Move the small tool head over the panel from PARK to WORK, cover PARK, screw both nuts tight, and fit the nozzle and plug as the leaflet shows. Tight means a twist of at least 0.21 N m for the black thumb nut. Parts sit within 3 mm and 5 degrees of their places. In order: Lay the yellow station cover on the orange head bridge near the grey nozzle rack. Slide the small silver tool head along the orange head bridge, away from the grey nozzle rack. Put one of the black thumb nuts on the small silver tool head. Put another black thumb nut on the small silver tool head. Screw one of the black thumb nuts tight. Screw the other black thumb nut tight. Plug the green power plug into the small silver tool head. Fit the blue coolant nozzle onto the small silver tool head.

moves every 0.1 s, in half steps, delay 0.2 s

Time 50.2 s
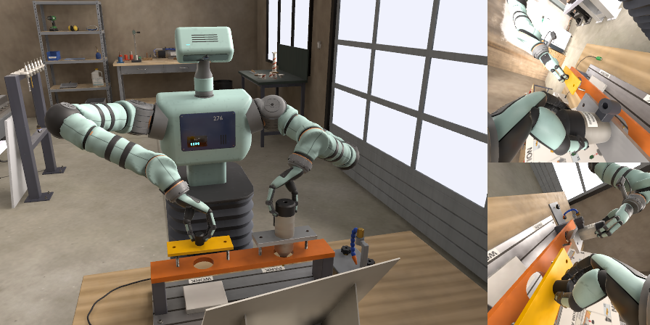C520 R469630478502591458600500506017t514524604i518555605m503553605e379560510 L527615488511594468595500531044t514490605i517434605m503434606e582603561

R399494550 L452412496
R397498550 L417442488e453472441
R398502546 L397468482e436488435
R405502545 L390484481498502500500e433492441
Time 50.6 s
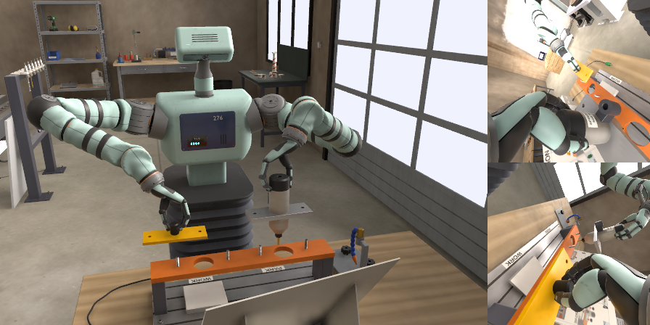C520 R449629487503590457600500506017t514524604i518555605m503553605e361558523 L517599486511594468595499531044t514490605i517434605m503434606e578592552

R422500541 L389490483e428490444
R442498533 L391490485e423490449
R469496520 L393492485500502500500e418490454
L397496484e416490462
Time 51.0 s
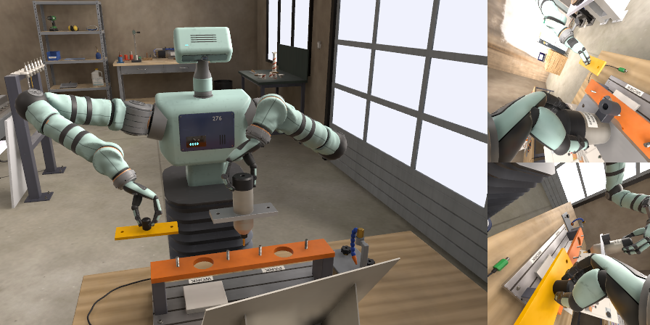C520 R430630495503590457600500506017t514524604i518555605m503553605e348557539 L490598480511594468595499530044t515490605i517434605m503434606e562590539

R501496504 L413516486498502502500e430508475
L435538490e448526487
L465558499e473542500
R505494505500500500500 L489564504e492548509
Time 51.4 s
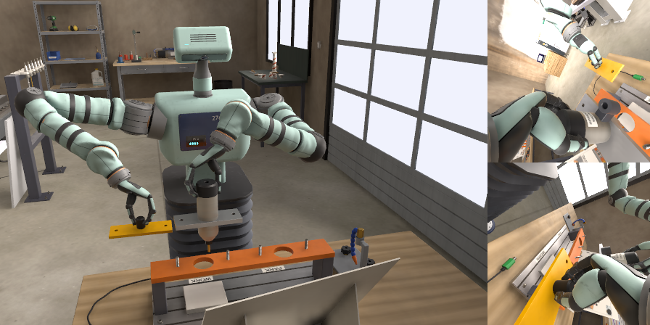C520 R429630495502591458600500506017t514524604i518555605m503553605e347557540 L473605476511594468596499529044t515490605i517434605m503434606e547591532

L501562506e499548512
L503552507e499540512
L503524507e499520506
L501502506e500504502
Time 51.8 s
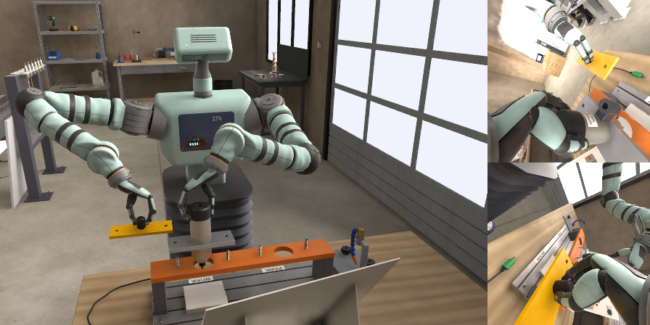C520 R430630495502591458600500506017t514524604i518555605m503553605e347557540 L472618476510594468596499529044t515490605i517434605m503434606e546601535

Le498498500
hold
hold
hold
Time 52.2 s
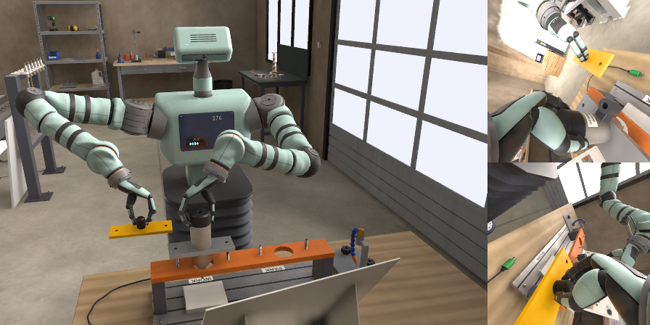C520 R429630495503591458600500506017t514524604i518555605m503553605e347556540 L472620476511594468596499529044t515490605i517434605m503434606e546602535

hold
R505494503
hold
R503496505
hold
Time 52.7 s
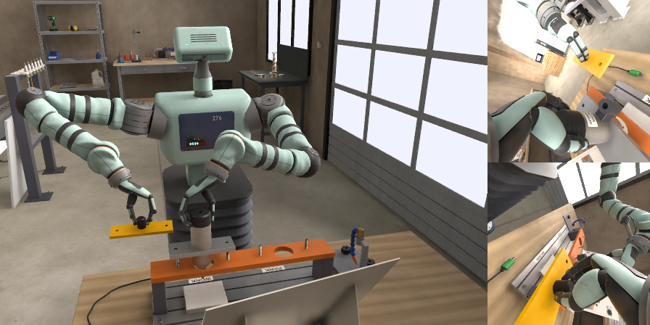C520 R430630495503591458600500506017t514524604i518555605m503553605e348556540 L472620476511594468596499529044t515490605i517434605m503434606e546602535

hold
L503498507500502498500
L505506507501504496500
L505508505
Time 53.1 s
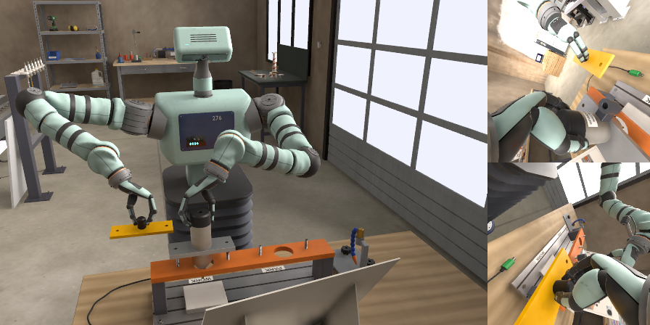C520 R430630495503591458600500506017t514524604i518555605m503553605e348557540 L472620476511594468596499529044t515490605i517434605m503434606e546602535

L503508505
L501514506
L501518506
L502520502
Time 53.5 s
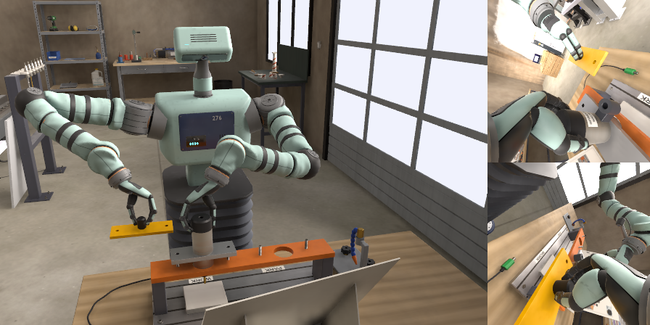C520 R430630495502591458600500506017t514524604i518555605m503553605e348557540 L473625476512594468596498528044t515490605i517434605m503434606e546605536

L502516500
L502506502
hold
hold
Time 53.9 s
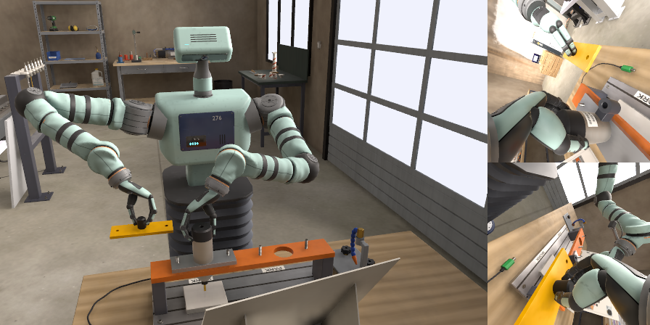C520 R430630495502591458600500506017t514524604i518555605m503553605e348557540 L473630476512594468596498528044t515490605i517434605m503434606e546608537

L501500504t502471493i499520496m501511497
Lt501500500i500501500m500501500
Lt500501500i500499500m500499500
Lt500501500i500498500m500498500
Lt500501500i500498500m500498500
